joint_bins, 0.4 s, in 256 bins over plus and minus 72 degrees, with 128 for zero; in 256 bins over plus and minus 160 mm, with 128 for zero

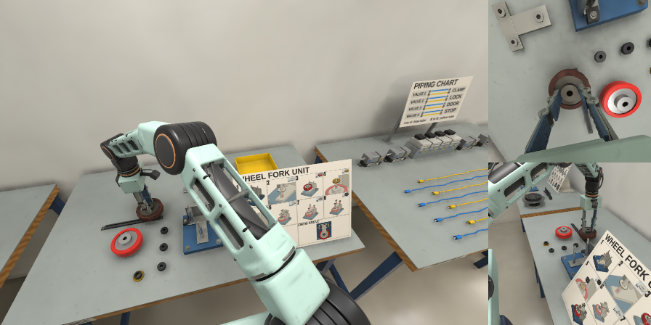R joints -25 62 21 59 -21 62 -44, 563 376 71, 0 0 -100, -100 0 0, 39. Torso joints 451. Base. Camera 2 116 715, 73 -17 -66, -23 -97 0

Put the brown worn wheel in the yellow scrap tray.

128 126 128 132 128 126 129 51 128 128 128 128
